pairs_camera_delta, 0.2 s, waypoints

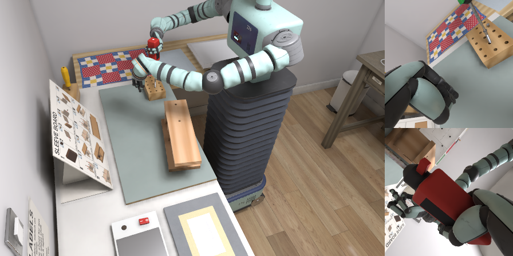R -204 -354 1375, -62 58 -52, 78 42 -46, 5, tips 14 32 101, 17 54 102, 4 44 95. L -239 -170 1361, 1 76 65, 59 52 -62, 0, tips 18 -37 68, 15 -40 105, 5 -37 62. Base. Camera 1867, 5 -71 -70

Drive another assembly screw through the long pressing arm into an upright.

R: position x=+1 y=-7 z=-8 rotation rx=+0.1 ry=+0.1 rz=-0.1 grip=-5 thumb thumb_x=+3 thumb_y=+25 thumb_z=-13 index index_x=-1 index_y=-18 index_z=-6 middle middle_x=-1 middle_y=-3 middle_z=-1 | L: position x=+0 y=+0 z=+0 thumb thumb_x=+0 thumb_y=+0 thumb_z=+0 index index_x=+0 index_y=+0 index_z=+0 middle middle_x=+0 middle_y=+0 middle_z=+0 | base forward=+0 left=+0 turn_left=+0.0
